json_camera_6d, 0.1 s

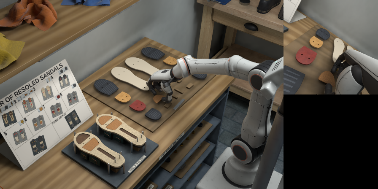R 87 16 1953, -1 76 65, -68 -48 55, 24, tips 24 34 155, 24 98 156, 9 62 105, -14 57 93, -30 55 85. Base. Camera 2130, 2 -75 -66
{"arm": {"position": [0.087, 0.016, 1.953], "rotation": [-0.731, 0.436, -0.524, -0.682, -0.484, 0.548], "gripper": 0.024, "thumb": [0.024, 0.034, 0.155], "index": [0.024, 0.098, 0.156], "middle": [0.009, 0.062, 0.105], "ring": [-0.014, 0.057, 0.093], "little": [-0.030, 0.055, 0.085]}, "base": [0.000, 0.000, 0.000]}

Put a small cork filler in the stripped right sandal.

{"arm": {"position": [0.087, 0.016, 1.953], "rotation": [-0.731, 0.437, -0.524, -0.682, -0.484, 0.548], "gripper": 0.017, "thumb": [0.024, 0.040, 0.155], "index": [0.024, 0.093, 0.156], "middle": [0.009, 0.062, 0.105], "ring": [-0.014, 0.057, 0.093], "little": [-0.030, 0.055, 0.085]}, "base": [0.000, 0.000, 0.000]}
